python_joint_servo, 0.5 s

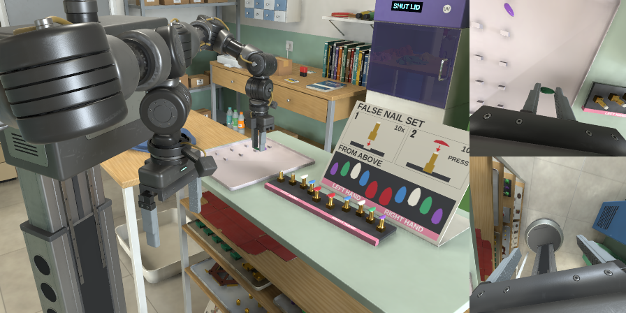R joints 103 20 -90 138 -84 12 -152, 362 -135 1097, 0 0 -100, 0 -100 0, 110. L joints 88 113 -112 121 -69 -12 -19, 162 599 935, 0 0 -100, 91 -42 0, 28. Torso joints 831. Base. Camera 754 -617 1489, -45 80 -40, 87 49 -1
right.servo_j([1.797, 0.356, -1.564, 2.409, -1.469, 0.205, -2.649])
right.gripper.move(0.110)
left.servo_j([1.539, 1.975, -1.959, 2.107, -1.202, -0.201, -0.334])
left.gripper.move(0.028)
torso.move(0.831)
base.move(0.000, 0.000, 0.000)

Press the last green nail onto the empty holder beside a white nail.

right.servo_j([1.802, 0.358, -1.561, 2.409, -1.468, 0.213, -2.650])
left.servo_j([1.567, 1.702, -1.964, 2.130, -1.227, -0.203, 0.657])
left.gripper.move(0.022)
torso.move(0.828)
